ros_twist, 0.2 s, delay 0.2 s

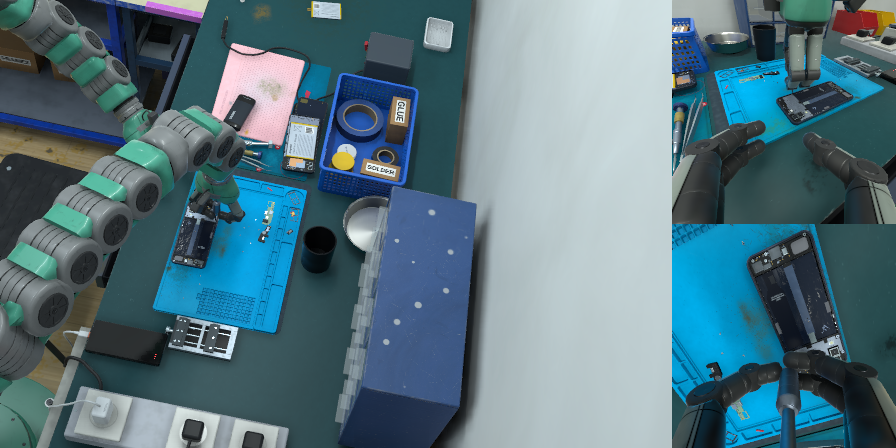R 673 157 40, 0 -2 -100, -71 71 -1, 2, tips 0 -10 130, 12 7 130, -12 11 131. L 611 279 51, 47 -72 -52, -84 -54 0, 40, tips 0 29 145, 12 -28 146, -12 -28 147. Camera 455 -762 1531, 26 48 -84, 95 -29 13

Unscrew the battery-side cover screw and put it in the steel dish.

right_twist: {linear: {x: 0.000, y: 0.003, z: 0.004}, angular: {x: -0.03, y: -0.02, z: 0.56}}
right_gripper: {position: 0.000}
right_thumb: {thumb_x: 0.000, thumb_y: 0.000, thumb_z: 0.000}
right_index: {index_x: 0.000, index_y: 0.000, index_z: 0.000}
right_middle: {middle_x: 0.000, middle_y: 0.000, middle_z: 0.000}
left_twist: {linear: {x: 0.000, y: 0.000, z: 0.000}, angular: {x: 0.00, y: 0.00, z: 0.00}}
left_gripper: {position: 0.040}
left_thumb: {thumb_x: 0.000, thumb_y: 0.000, thumb_z: 0.000}
left_index: {index_x: 0.000, index_y: 0.000, index_z: 0.000}
left_middle: {middle_x: 0.000, middle_y: 0.000, middle_z: 0.000}
